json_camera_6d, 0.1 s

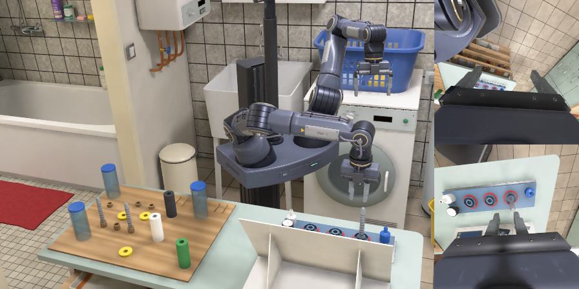R 450 166 1591, 8 88 47, 92 11 -37, 31. L 598 -200 1928, 5 96 28, 99 -1 -14, 110. Base. Camera 1125, -8 -88 -47
{"right": {"position": [0.450, 0.166, 1.591], "rotation": [0.381, -0.460, 0.802, 0.921, 0.113, -0.372], "gripper": 0.031}, "left": {"position": [0.598, -0.200, 1.928], "rotation": [0.134, -0.288, 0.948, 0.990, -0.011, -0.143], "gripper": 0.110}, "base": [0.000, 0.000, 0.000]}

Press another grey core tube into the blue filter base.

{"right": {"position": [0.403, 0.153, 1.591], "rotation": [0.381, -0.461, 0.801, 0.921, 0.115, -0.372], "gripper": 0.031}, "left": {"position": [0.598, -0.200, 1.928], "rotation": [0.134, -0.288, 0.948, 0.990, -0.012, -0.143], "gripper": 0.110}, "base": [0.000, 0.000, 0.000]}
